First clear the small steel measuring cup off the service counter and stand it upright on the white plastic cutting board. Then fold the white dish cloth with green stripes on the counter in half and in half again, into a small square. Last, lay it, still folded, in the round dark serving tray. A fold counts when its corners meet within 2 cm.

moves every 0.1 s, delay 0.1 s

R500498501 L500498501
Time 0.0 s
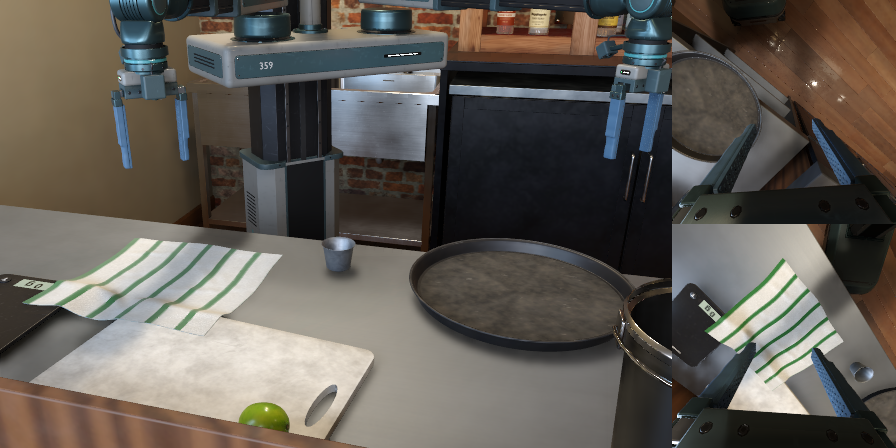C521 R427570497500600501586500550080e432507521 L621570511500600500587500550080e609507534

R507498502 L493498504500503500500
R519498502500501500500 L482498509500507500496
R532498503500503500500 L469498516500512500500
R542498504500504500500 L460498520500516500493
R547498504499504500500 L454498522499518500500
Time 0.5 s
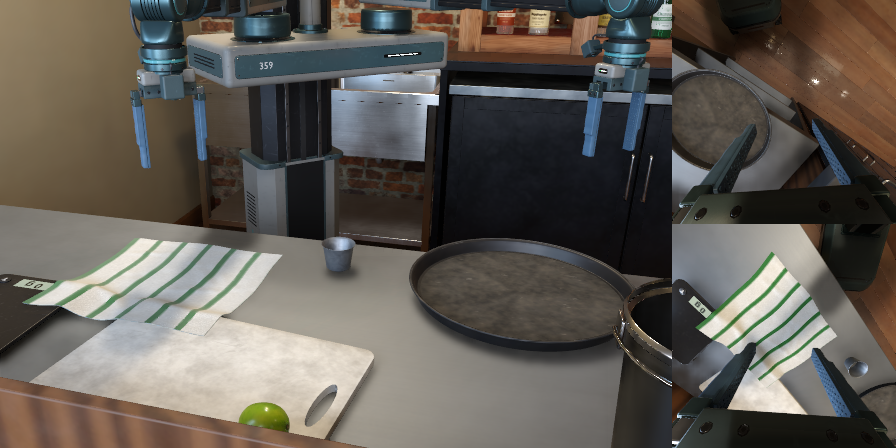C521 R439570498500600501588500547080e441507522 L609570516500600500593500536080e598507539

R549498504499503500500 L453498522499519500490
R549498504500503499500 L453498522500519500500
R547498503500504499500 L455498521500519500497
R548499503500504499500 L454499522500519500500
R549498504500504500500 L453499522500519501497
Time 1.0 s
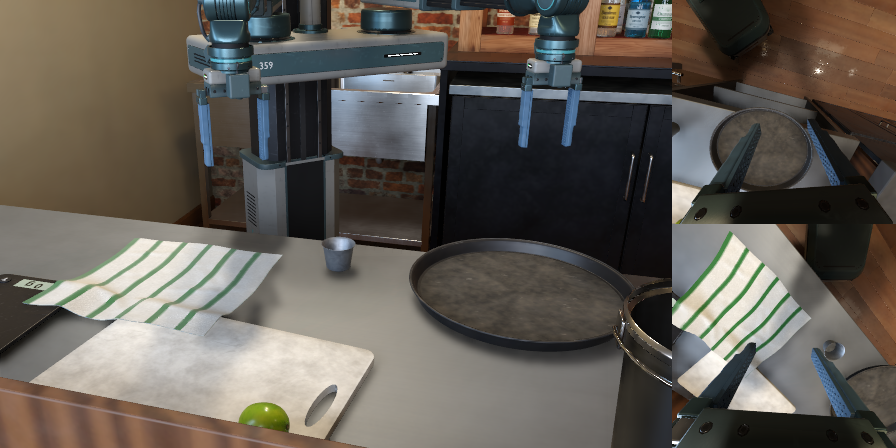C521 R464570500500600500591500541080e462507524 L585570527501600500600499502067e576507551

R549498504500504500500 L453498522500519501500
R548498503500504499500 L453499522500519500500
R547499503500503499500 L454499522500518500500
R548498504500503499500 L454498522500518500496
R542498504499503499500 L460499519500516500500
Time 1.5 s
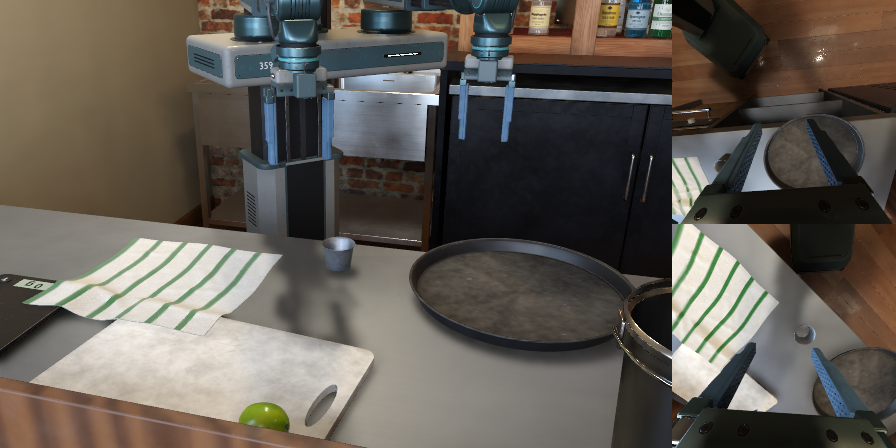C521 R489570501499600500594500535080e483507525 L560570537500600500595499468060e554507563

R532499503499503499500 L469499515500513500500
R519499502 L481499510500508501500
R508499502 L492499505
hold
R500499502500500500500
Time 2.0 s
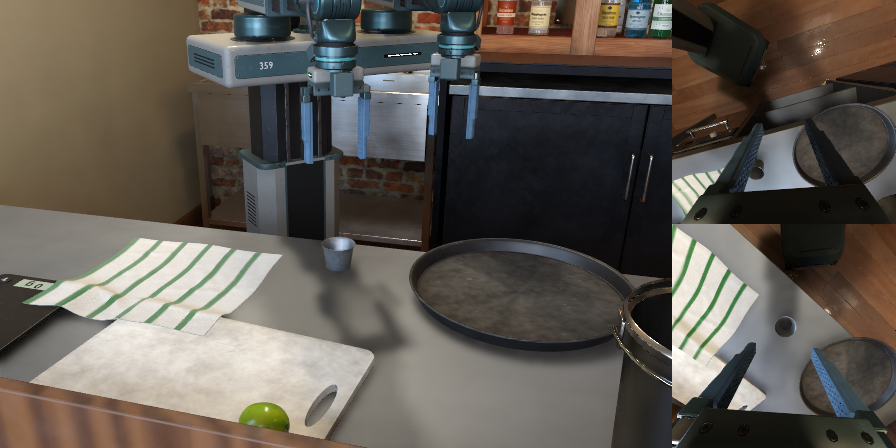C521 R498570502500600500595500533080e490507526 L551570541500600500590500456060e547507567

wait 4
L499499502
hold
hold
hold
R500501501 L500501501
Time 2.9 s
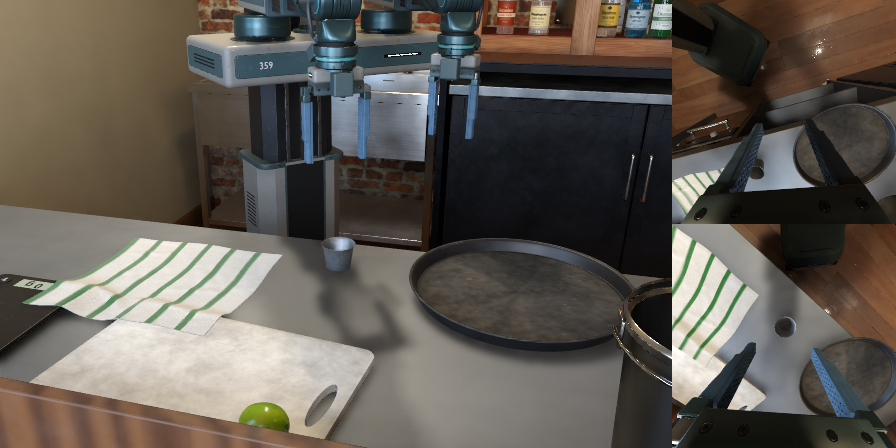C521 R498570502500600500595500533080e490507526 L551570541500600500590500456060e547507567

R500506501e500507499 L500506501e500507499
R500513501e500515499 L500513501e500515499
R500520501e500520499 L500520501e500520499
R500526501e500523499 L500526501e500523499
R500528501e500523499 L500528501e500523499
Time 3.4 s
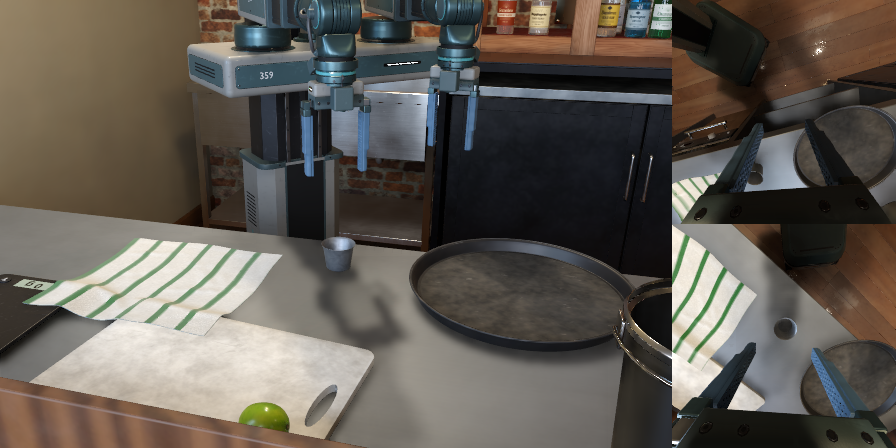C521 R498578502500600500595500533080e490515526 L551578541500600500590500456060e547515567

R499528501e500523499 L500528502e500523500
R499527501e500522499 L500528502e500522500
R500528502e500523500 L500528501e500523499
R500527502e500523500 L500528501e500523499
R500528501e500523499 L500528501e500523499
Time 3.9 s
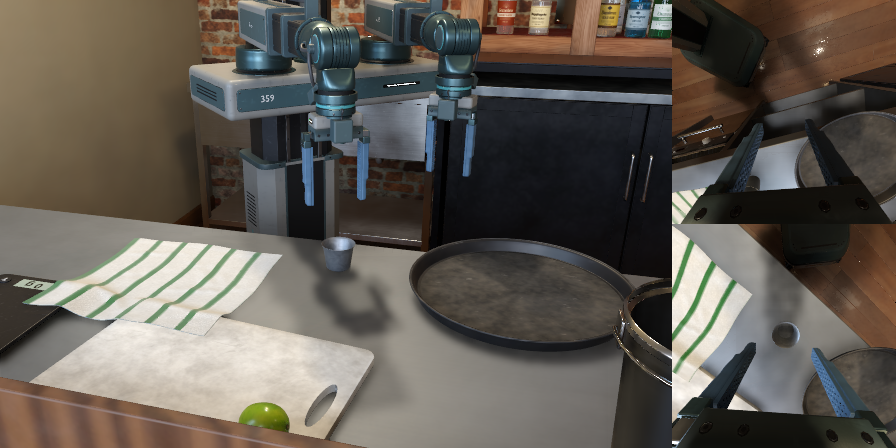C521 R498591502500600500595500533080e490528526 L551591541500600500590500456060e547528567

R500527501e500522499 L500527501e499522499
R500526501e500522499 L500526501e499522499
R500522501e500523499 L500522501e499523500
R500514501e500516499 L499514502e499516500
hold
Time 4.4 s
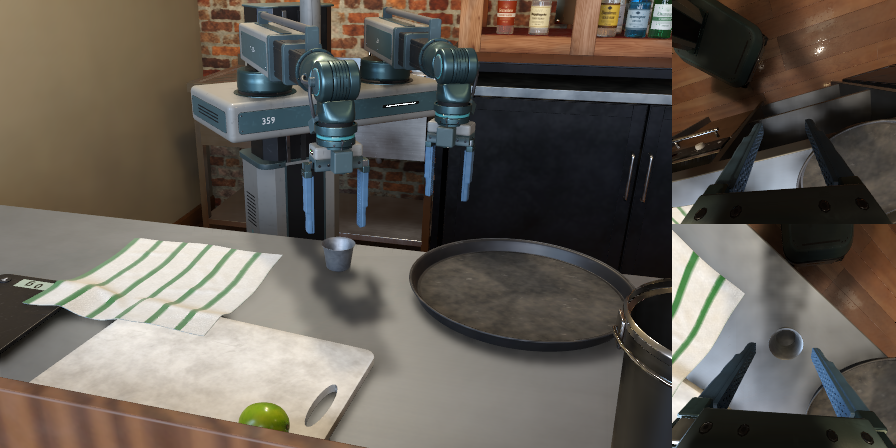C521 R498602502500600500595500533080e490539526 L551602541500600500590500456060e547539567

L500498501
hold
hold
hold
R500500501 L500500502
R500506501e500507499 L500506502e499507500
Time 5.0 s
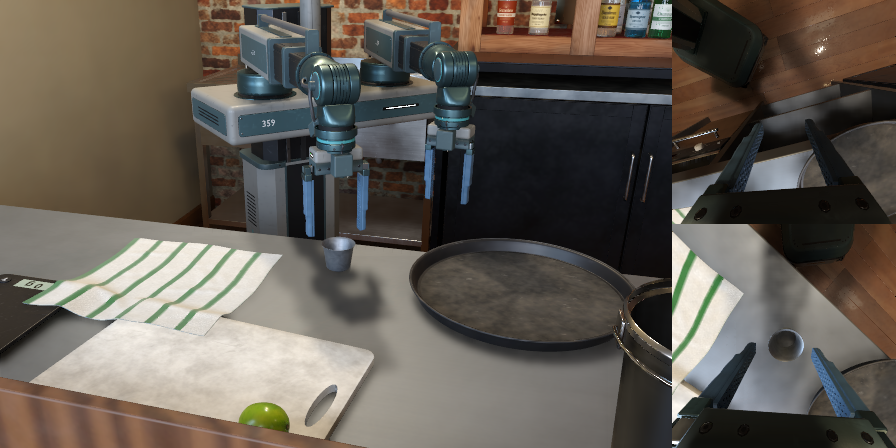C521 R498602502500600500595500533080e490539526 L551602541500600500590500456060e547539567

R500514501e500516499 L500515501e499516499
R500522501e500521500 L499522501e499521499
R499525501e500523500 L499526501e499523499
R499524501e500523500 L500525501e500523499
R500520501e500522500 L500520501e500522499
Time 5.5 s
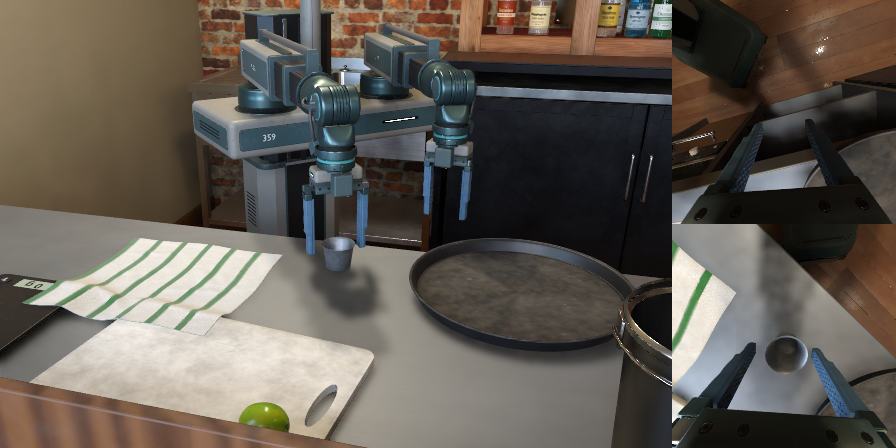C521 R498613502500600500595500533080e490550526 L551613541500600500590500456060e547550567

R500512501e500513500 L500512501e500513499
hold
hold
hold
hold
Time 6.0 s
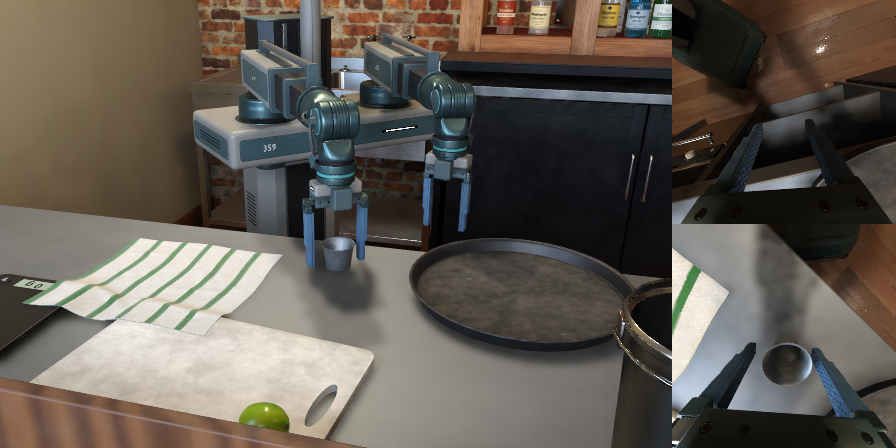C521 R498616502500600500595500533080e490553526 L551616541500600500590500456060e547553567

R500498502500500500460
R502498502500500500460
R504498502500500500460
R504498501
R502498501500500500460
R500498501500500500490
R499498502500500500490
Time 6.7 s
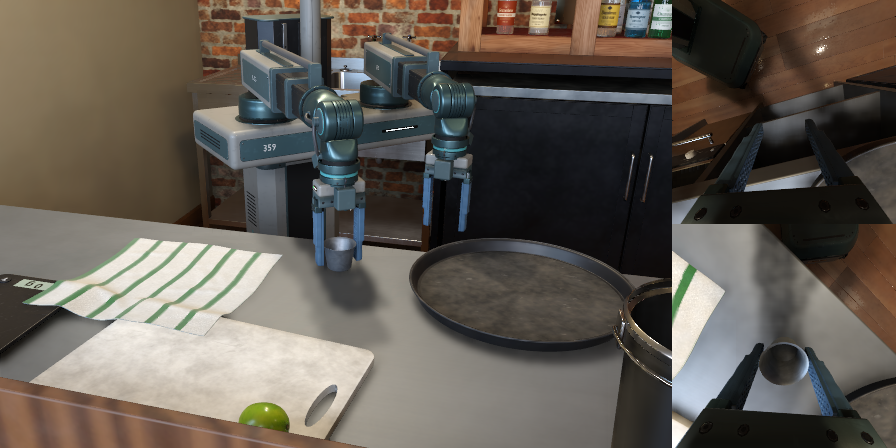C521 R500616502500600500595500532058e491553526 L551616541500600500590500456060e547553567

R499498501500500500490
R500498501
hold
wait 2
R500496501 L500496501
R500490501e499491500 L500490501e500491499
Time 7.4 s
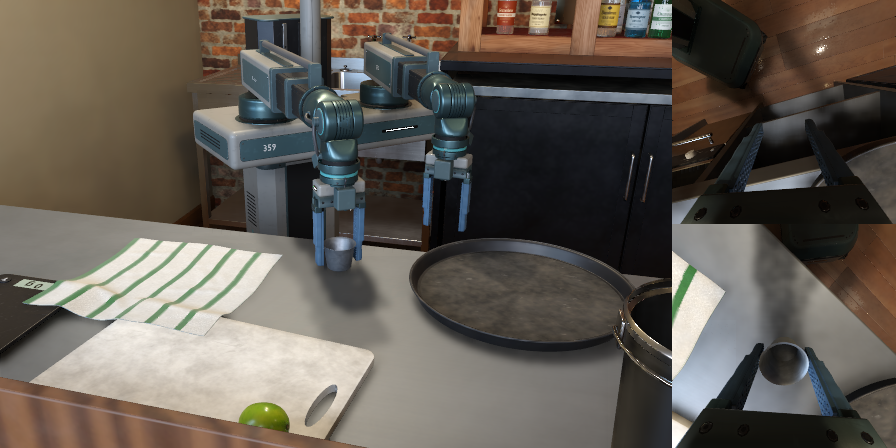C521 R500616503500600500595500532058e491553526 L551616541500600500590500456060e547553567

R500483501e499484500 L500483501e500484499
R500480501e499482500 L500480501e500482499
R500484501e499485500 L500484501e500485499
R500491501
hold
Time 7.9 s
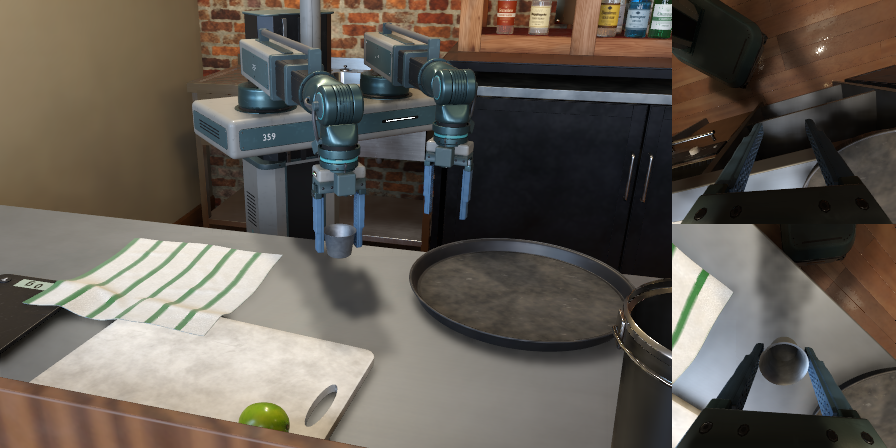C521 R500609502500600500595500533058e491546526 L551609541500600500590500456060e547546567

L500499501
hold
hold
R496499491500501500500 L494499499500504500497
R493499478500502500500 L487499497500509500494
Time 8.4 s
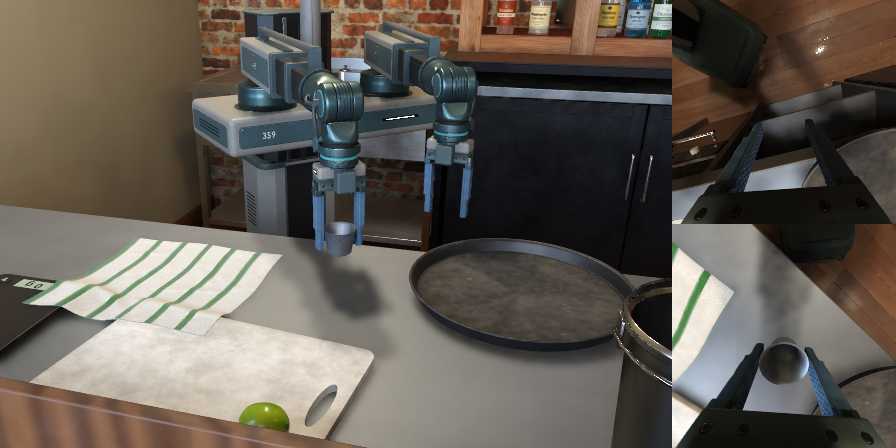C521 R500609502500600500595500532058e491546524 L551609541500600500590500456060e546546567

R490499466500503500500 L481499494500514500500
R488499460500503500500 L478499492500517500491
R487499457500503500500 L477499492500518500500
R487499456499504500500 L476499492500518500497
R488498456499504500500 L476499492500518500500
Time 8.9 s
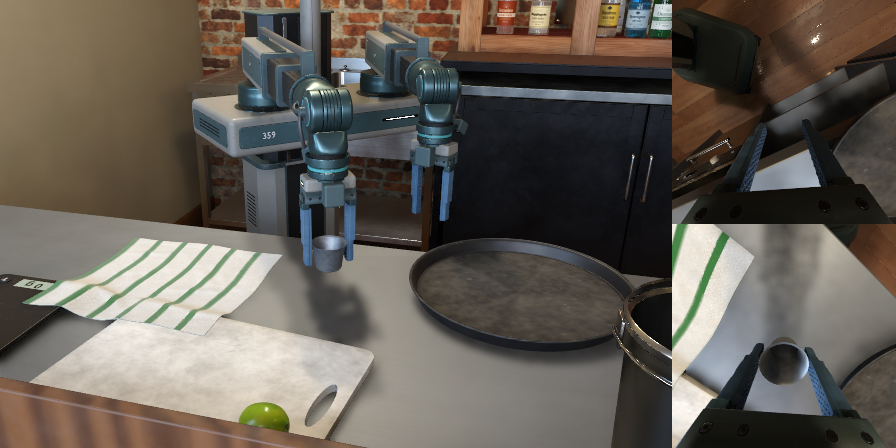C521 R494609482500600501596500527058e487546503 L541609537500600500574500433048e538546562

R488498457499504500500 L476498492500518500496
R488498457500503500490 L477498492500518500500
R487498458500503500490 L477499492500518500497
R487498456499504500490 L476499492500518500500
R488498457499504500500 L477499492500518500496
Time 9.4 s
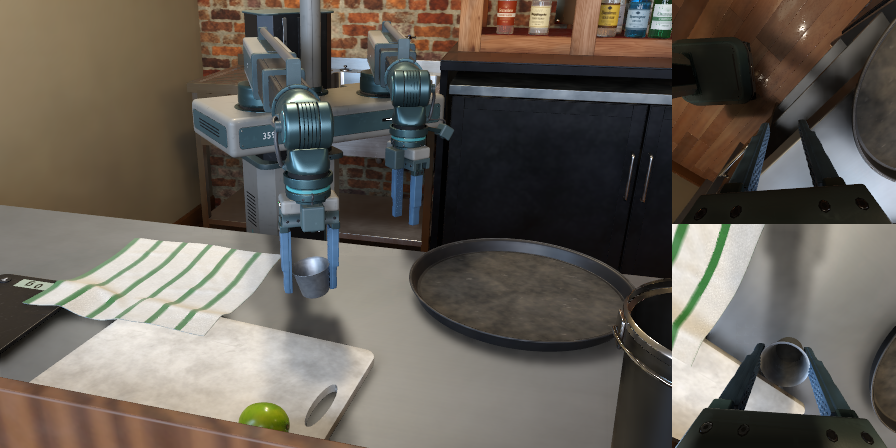C521 R488609459500600501598500521055e483546481 L528609532500600500548500413041e527546557

R488498457500504500500 L477498492500518500500
R488498457500504500500 L477499492500517501497
R488498456499504500500 L476498492500518501500
R488498459499503500500 L478498492500517500500
R491498467499502500500 L482498494499514500500
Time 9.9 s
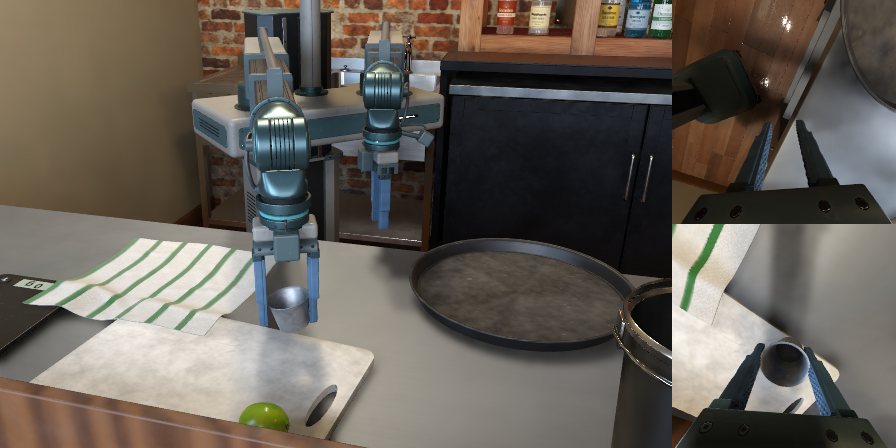C521 R482609435501600500599499514055e478546457 L516609527500600501518501402034e517546552

R493498476500502500500 L487499496499510500500
R497497488 L493498499500505500500
L498498500500502500497
L501498501500500501497
hold
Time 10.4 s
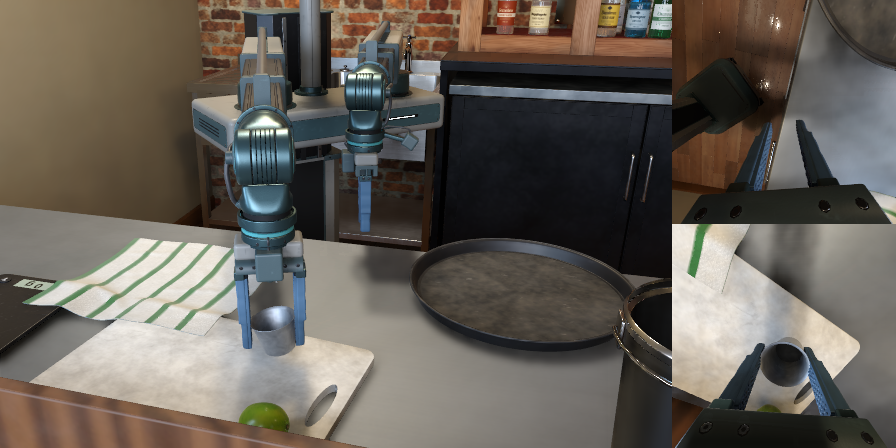C521 R480609426501600500599499512055e477546451 L511609525501600500505500400034e514546550

hold
R500498501
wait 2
L500499502
hold
R500499502 L500500501
R500500502 L500501501
R501501501 L500502501
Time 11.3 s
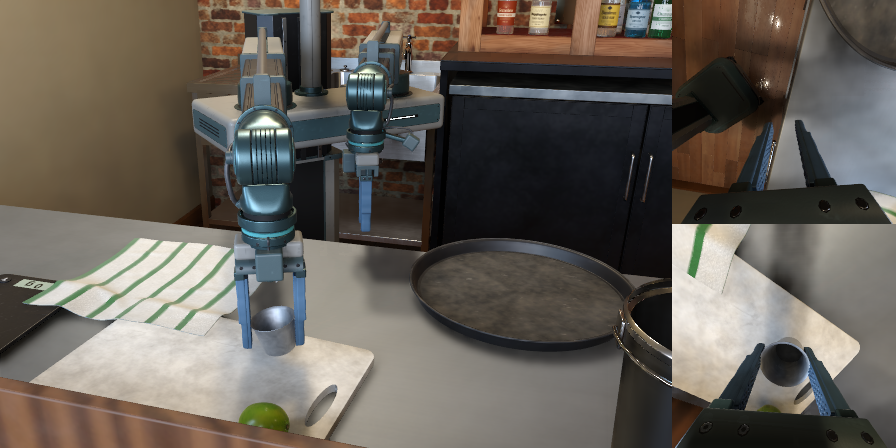C521 R480609426501600500599499512055e476547451 L511609525500600501506501400031e514547550

R501501501 L500502501
R501502501 L501502501
R500502501 L501503502
R500503501 L501503502
R500503502 L500503501
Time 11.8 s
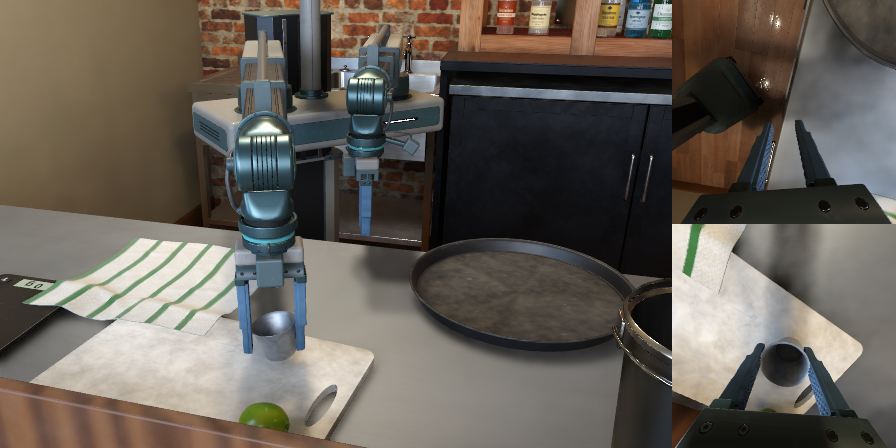C521 R480612426501600500599499512055e477549450 L511611525500600501506501400031e514549550

R500503502 L500503501
R500502501 L500503501
R501502501 L500503501
R501502501 L500503501
R500497501e500499500 L500498501e500499500
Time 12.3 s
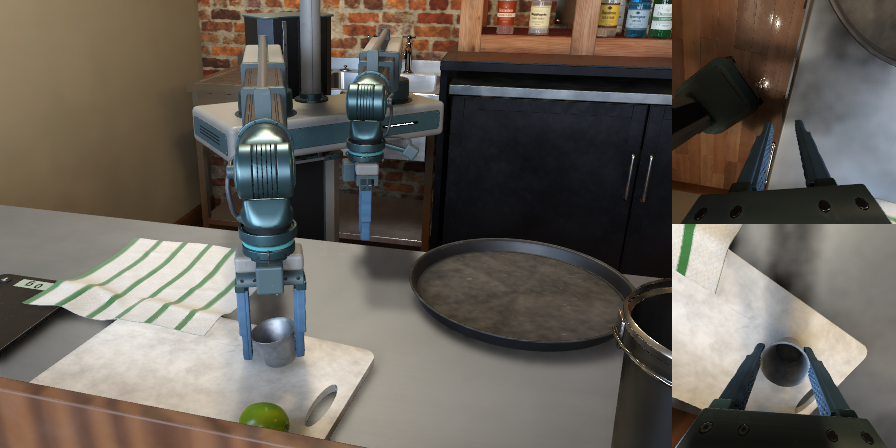C521 R480614426500600500599500512055e477551451 L511614525500600500506500400031e514551550

hold
R500497500
hold
L501498502
R500497502500500500525
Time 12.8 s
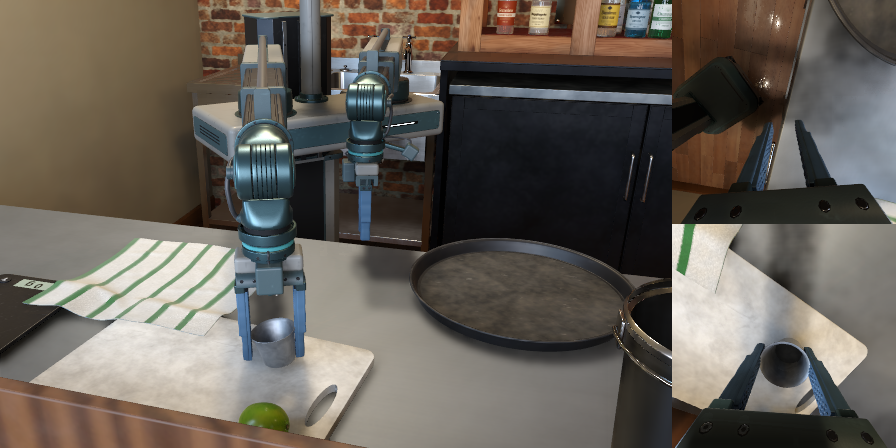C521 R480614426501600500599499512055e476550451 L511613525500600501506501400031e514550550

hold
hold
R501498501
hold
hold
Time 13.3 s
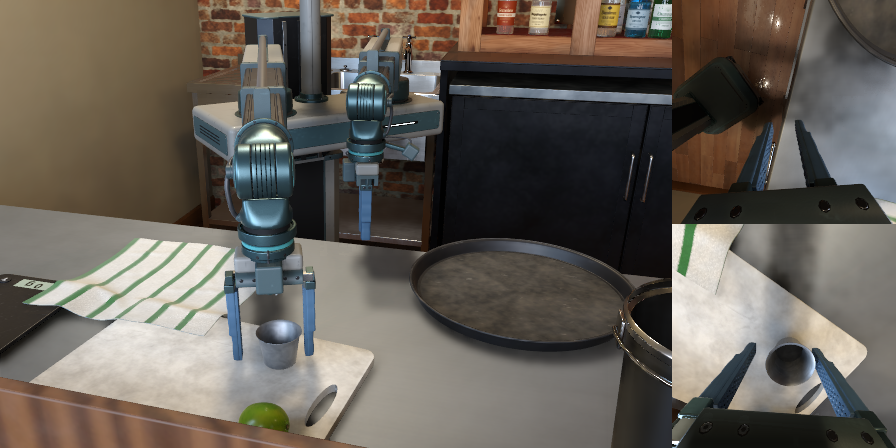C521 R480613426501600501599499512080e476550450 L511613525500600501506501400031e514550550

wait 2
R500496501 L500497501
R500490501e500492500 L500490501e500492499
R500481501e500484500 L500482501e500484500
R500474502e500479500 L500474502e500479500
R500471502e500477500 L500472502e500477500
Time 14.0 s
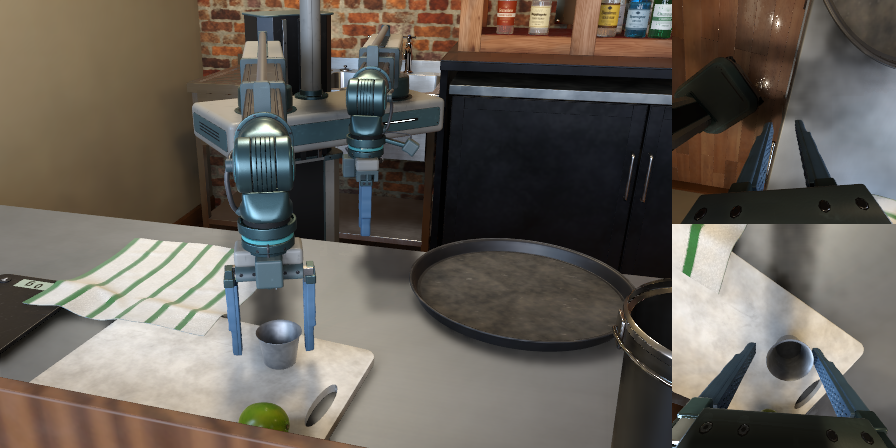C521 R480609426501600501599499512080e476545450 L511609525500600501506501400031e514545550

R501473501e501477500 L501474501e500477500
R501479501e501481500 L501480501e500481499
L501490501
hold
L500499501
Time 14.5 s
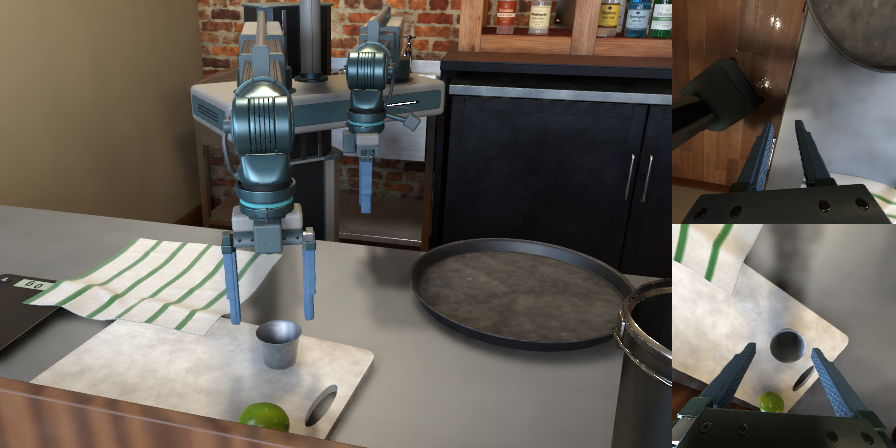C521 R480600426501600501599499512080e476537450 L511600525500600500506500400031e514537550

hold
hold
R493497512500496500500 L496498500500501500500
R484497524499492500500 L491498499500502500500
R476497537499489500500 L487498498499503500500
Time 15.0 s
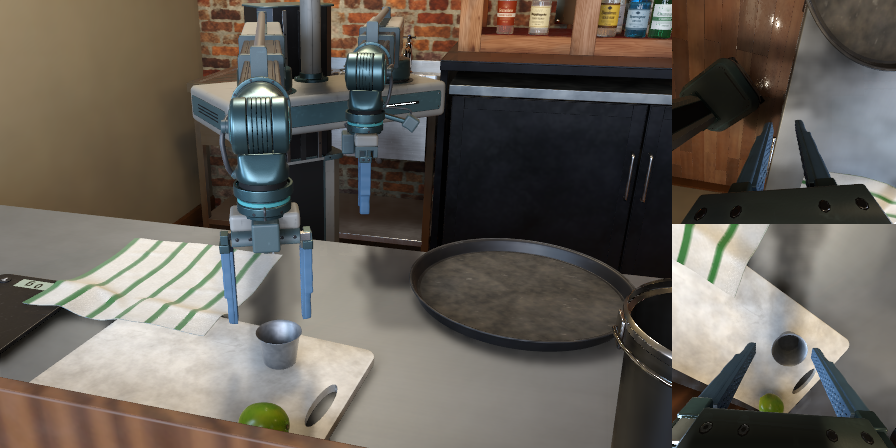C521 R477601430501600500599499517080e473537455 L509600524500600501504501400031e513537549

R472497543500487501500 L484498498499504500500
R469497547500486501500 L483498497499504500500
R469498547500485501500 L483498496500504500500
R469498546500485500500 L483498496500504501500
R470498546500485500497 L483499496499503501500
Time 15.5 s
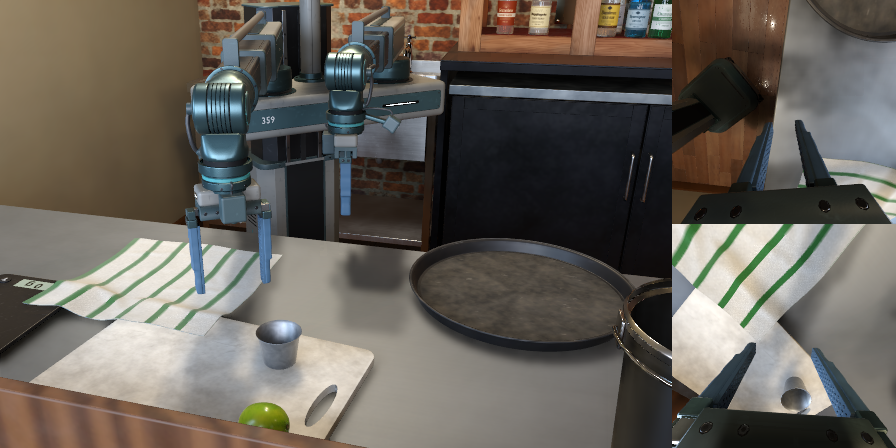C521 R460600453500600500591500542080e460537478 L500600522500600500497500400031e505537547

R469498546499486501500 L483498497499503500500
R469498547499486501494 L483498497499504500500
R469498546500485501500 L483498497500504500500
R470498545500485501495 L483498497500504500500
R470498546500485501500 L483498497499504500500
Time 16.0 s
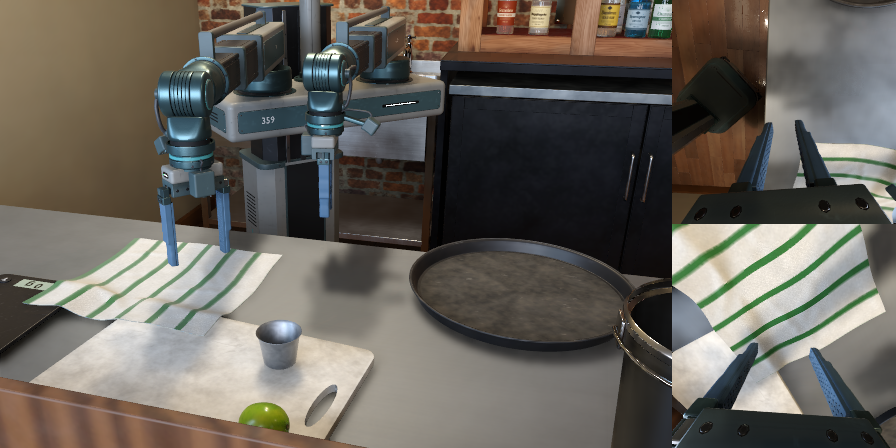C521 R444600476500600499577501564069e446537502 L491600519500600499490499400031e498537545

R469498547500486501493 L483498496499504501500
R470498546500486501500 L483498497499504501500
R469499547500485501493 L483499496500504500500
R469499547500485501500 L483499497500504500500
R470498546500486501491 L483498497499504500500
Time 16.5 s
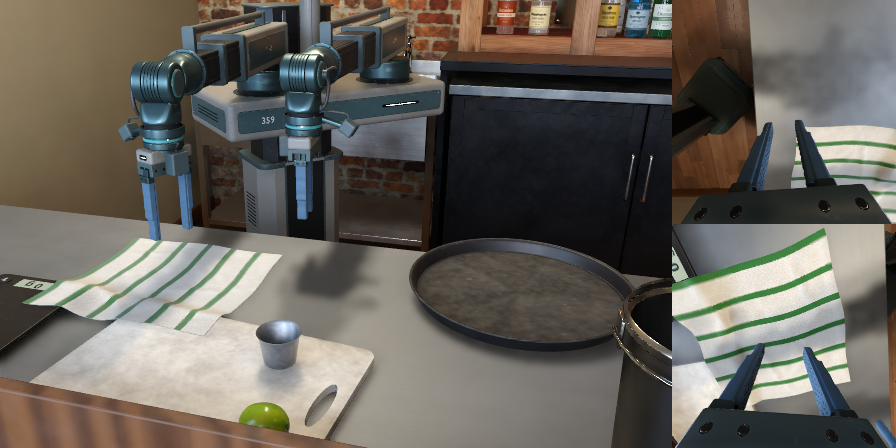C521 R427600500499600498557502582055e432537525 L482600516500600498483498401031e490537542

R470498546500486501500 L483498497499504500500
R469498546500485501491 L483498496499503500500
R470499545500485501500 L483499496499503500500
R470499545500486501495 L484499496500504500500
R476498538500488500500 L487499497500504501500
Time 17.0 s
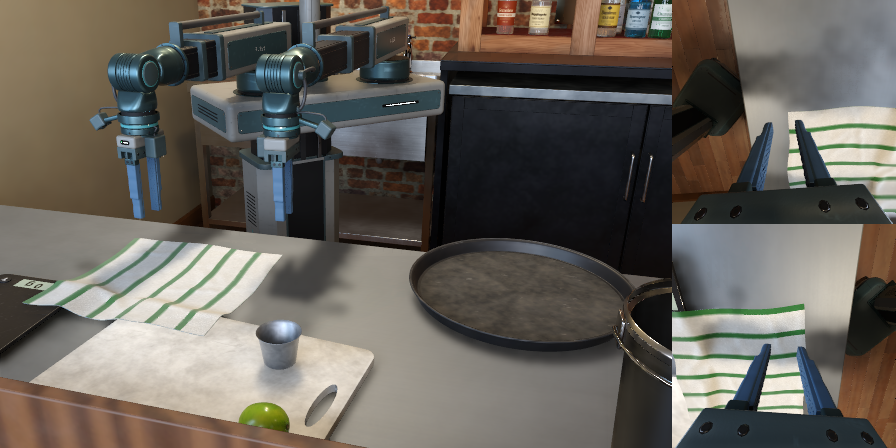C521 R410600523499600497533503594032e420537548 L473600514500600497477497403031e482537540

R483498527500491500500 L491498498
R491498514 L495498500
R497498506500499501500
hold
hold
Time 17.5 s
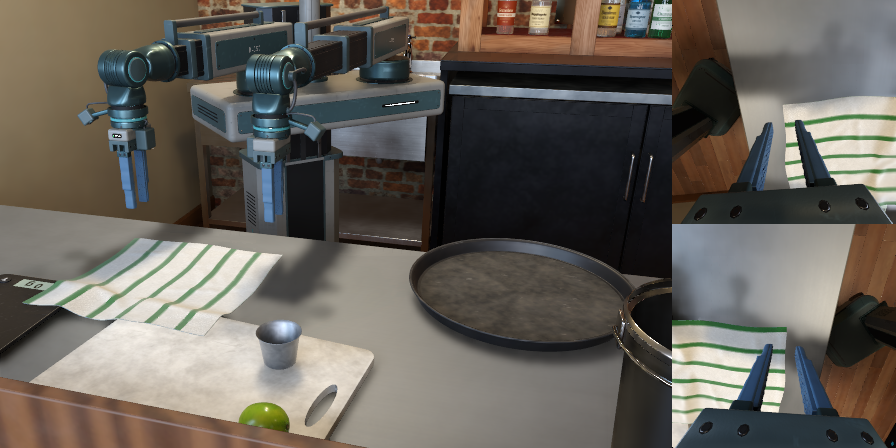C521 R406600530499600497526503597032e417537554 L470600513499600497475497403031e480537539

R500499500 L501499501
R500503500e500505499 L501504501e499505500
R501511501e500513500 L500512501e499513500
R501520501e500520500 L500520501e499520500
R501525501e500523500 L500525501e499523500
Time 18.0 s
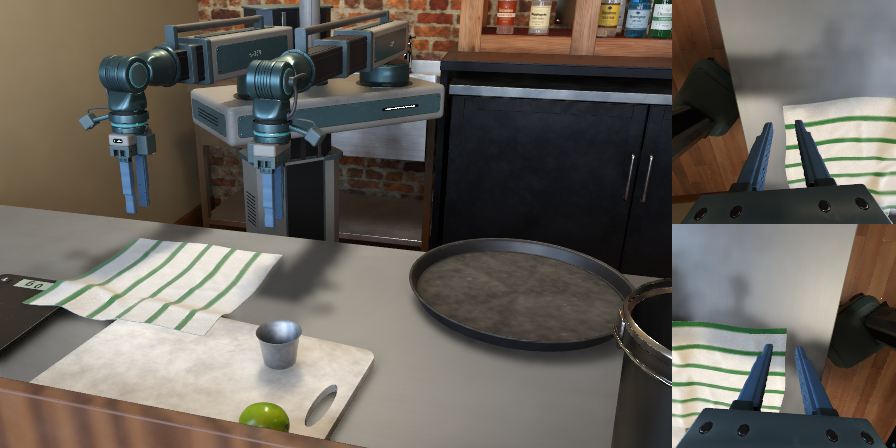C521 R405605530499600497526503597032e417542554 L470605513499600497475497403031e480542539

R501526501e500523500 L501527501e499523500
R501525501e500523500 L501525501e499523500
R500520501e500522500 L501520501e499522501
R500511501e500513500 L501511501e499513501
hold
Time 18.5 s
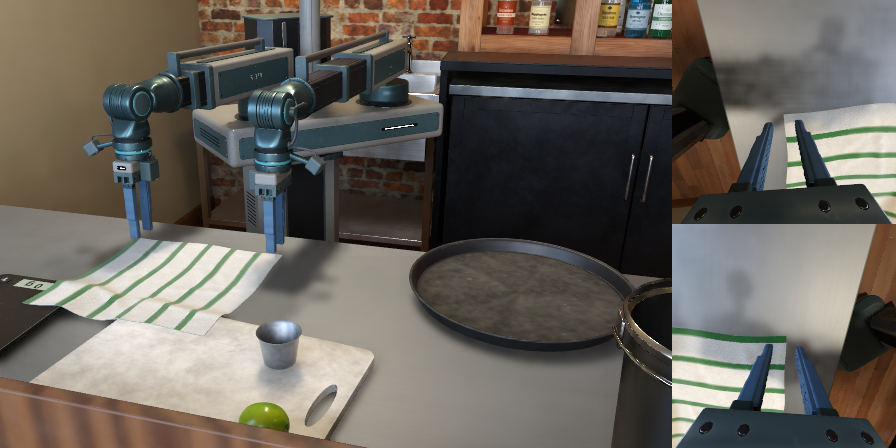C521 R405616530499600497526503597032e417553554 L470616513499600497475497403031e480553539

hold
hold
hold
R499499500 L498499498500501500500
R498499500 L496499496500502499500
R498498500
